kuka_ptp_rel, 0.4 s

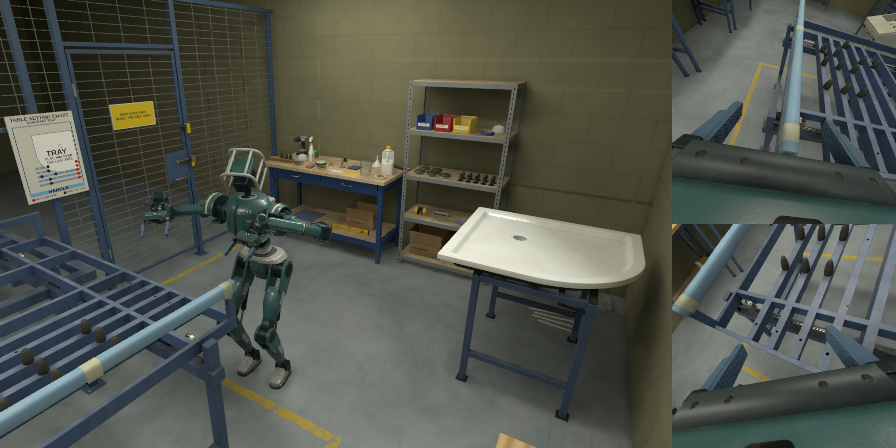R joints 50 72 -18 124 -91 78 18, 451 -273 305, 62 40 -68, 47 -88 -8, 110. L joints 101 76 -79 130 -119 67 54, 492 278 319, 85 -9 -52, -10 -99 1, 110. Torso joints 390. Base. Camera 1789 1402 1141, -83 -41 -37, -44 90 0

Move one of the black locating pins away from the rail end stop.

R: PTP_REL {A1 15.69, A2 1.31, A3 -18.43, A4 2.23, A5 -9.19, A6 -3.56, A7 11.72}
L: PTP_REL {A1 -0.26, A2 0.13, A3 -0.17, A4 0.21, A5 -0.39, A6 -0.24, A7 0.22}
SET_torso({t1 2.3})
